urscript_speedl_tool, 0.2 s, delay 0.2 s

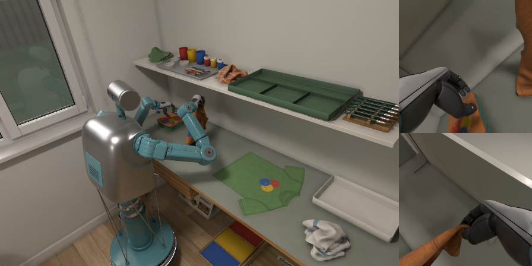R -57 753 1558, 33 71 62, 34 -70 62, 0, tips 13 46 121, 22 57 125, 3 57 124. L -284 897 1749, 25 94 24, -69 34 -64, 30, tips 15 -24 124, 21 -69 126, 4 -69 125. Base. Camera 1875, -5 52 85, 100 9 0

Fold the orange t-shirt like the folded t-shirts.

speedl(in_tool([0.000, 0.000, 0.000, 0.00, 0.00, 0.00]), a=5) # right
rq_move(255) # right
set_thumb([0.000, 0.000, 0.000]) # right
set_index([0.000, 0.000, 0.000]) # right
set_middle([0.000, 0.000, 0.000]) # right
speedl(in_tool([0.000, 0.000, 0.000, 0.00, 0.00, 0.00]), a=5) # left
rq_move(175) # left
set_thumb([0.000, 0.000, 0.000]) # left
set_index([0.000, 0.000, 0.000]) # left
set_middle([0.000, 0.000, 0.000]) # left
set_base([-0.011, -0.068, -0.05])
